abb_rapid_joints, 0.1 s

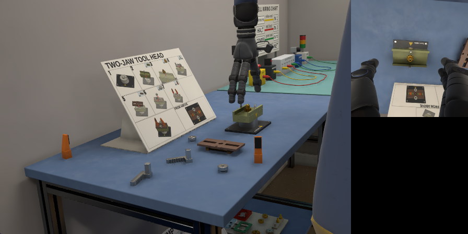R joints 120 39 -123 102 -73 19 34, 781 -276 983, 0 0 -100, -42 91 0, 152, tips 0 -91 177, 15 90 178, -15 89 178. Torso joints 632. Camera -172 577 1233, 83 -50 -25, -53 -85 -7
MoveAbsJ [120.0,39.1,-122.9,102.2,-72.7,19.2,34.4], vmax, fine, tool0;
g_MoveTo 152.3;
Set_thumb [0.0,-90.6,176.6];
Set_index [15.2,89.9,178.2];
Set_middle [-15.2,89.3,178.1];
Set_torso [632.1];

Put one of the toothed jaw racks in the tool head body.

MoveAbsJ [120.5,38.5,-123.5,102.8,-71.9,19.6,31.6], vmax, fine, tool0;
g_MoveTo 135.3;
Set_thumb [0.0,-78.1,176.6];
Set_index [15.2,77.8,178.2];
Set_middle [-15.2,76.8,178.1];
